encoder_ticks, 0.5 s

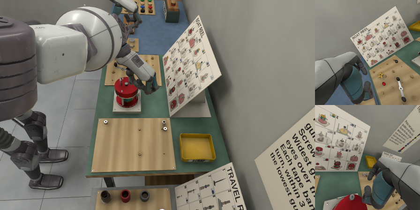R joints 99 26 -115 104 50 -85 124, 668 -61 139, 0 -1 -100, 81 -59 0, 10, tips 24 36 133, 26 79 135, 9 54 93. L joints 60 68 -65 121 42 -64 58, 606 304 188, 0 -1 -100, -100 0 0, 13, tips 24 -35 134, 26 -81 135, 9 -54 93. Torso joints 559. Base. Camera 643 -603 728, 11 62 -78, 99 -7 8
3170,2349,739,3235,2619,1081,3461,10,24,36,133,26,79,135,9,54,93,2726,2823,1311,3424,2521,1315,2706,13,24,-35,134,26,-81,135,9,-54,93,559,0,0,2048

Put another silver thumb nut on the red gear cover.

3198,2425,693,3269,2531,1264,3271,10,24,36,133,27,79,135,9,54,93,2725,2822,1311,3424,2521,1315,2706,13,24,-34,133,26,-82,135,9,-54,92,560,0,0,2048
